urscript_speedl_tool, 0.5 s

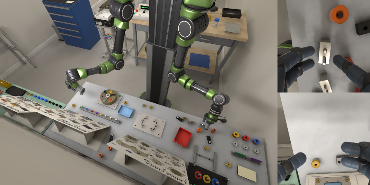R -532 859 630, 0 100 1, 94 0 -35, 50, tips 0 -34 131, 12 33 132, -12 33 132. L 431 911 359, 0 100 0, -44 0 -90, 29, tips 0 24 145, 12 -23 147, -12 -22 147. Base. Camera 1808, -4 81 58, 100 4 0

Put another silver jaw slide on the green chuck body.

speedl(in_tool([0.000, 0.000, 0.000, 0.00, 0.00, 0.00]), a=5) # right
rq_move(153) # right
set_thumb([0.000, 0.000, 0.000]) # right
set_index([0.000, 0.000, 0.000]) # right
set_middle([0.000, 0.000, 0.000]) # right
speedl(in_tool([0.000, 0.001, 0.026, 0.00, 0.00, 0.00]), a=5) # left
rq_move(196) # left
set_thumb([0.000, 0.000, 0.000]) # left
set_index([0.000, 0.000, 0.000]) # left
set_middle([0.000, 0.000, 0.000]) # left
set_base([0.000, 0.000, 0.000])
